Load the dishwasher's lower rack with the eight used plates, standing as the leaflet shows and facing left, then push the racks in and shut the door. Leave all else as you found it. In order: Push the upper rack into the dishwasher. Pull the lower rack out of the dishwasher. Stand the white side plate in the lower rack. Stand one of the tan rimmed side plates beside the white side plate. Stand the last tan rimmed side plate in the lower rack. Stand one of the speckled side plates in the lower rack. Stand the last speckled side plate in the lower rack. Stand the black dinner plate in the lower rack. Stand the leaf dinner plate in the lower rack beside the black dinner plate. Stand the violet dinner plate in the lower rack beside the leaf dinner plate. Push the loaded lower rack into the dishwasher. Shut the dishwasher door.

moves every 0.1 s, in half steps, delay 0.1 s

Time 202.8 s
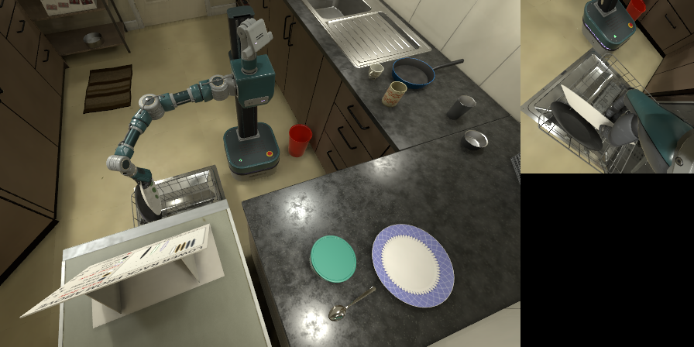C561 R350780388461590481581544540000t516537623i521548624m505549623r488547622l474548608e373718462

R494540503
R501546504m500492495
R503548504
R505548503
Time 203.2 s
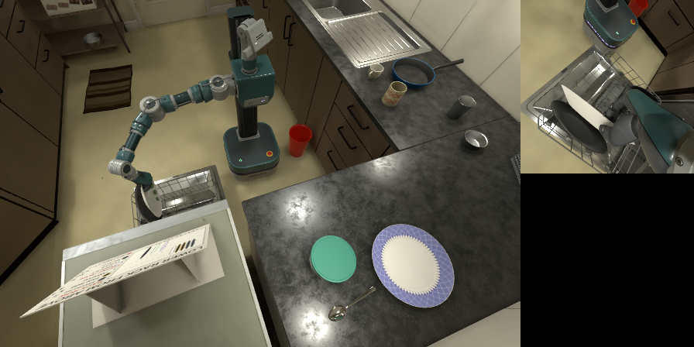C561 R348789388461590481581544540000t516537623i521548624m506548623r488547622l474548608e373720460

R505548503m499491495l501500500
R509548504
R513548506l499500500
R516548507
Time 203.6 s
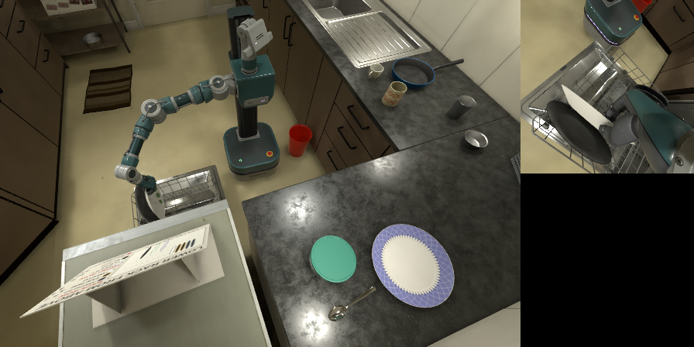C561 R349800388460590481581544540000t516536623i521548624m506548623r488547622l474548608e374722458

R516546509
R514540508
R509532504
R496522499
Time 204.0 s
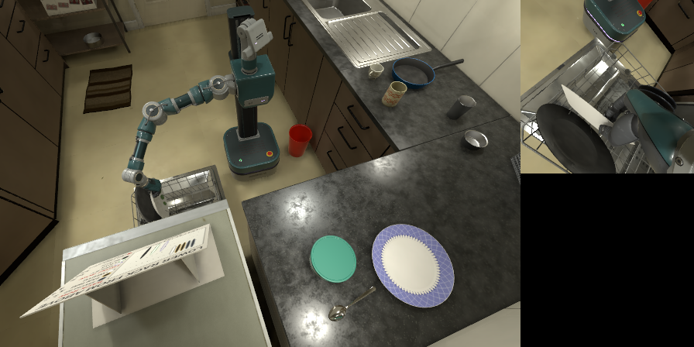C561 R352810390460590481581544540000t516536623i521548624m506548623r488547622l473548608e375725457

R483516495t501524490i498481489m499493496
R487506496t500509497i499493497m499498499r500499500
Rt500500499i500501500m500501500r500501500l500501500
R507498503t500500499i500502500m501502500r500502500l500502500
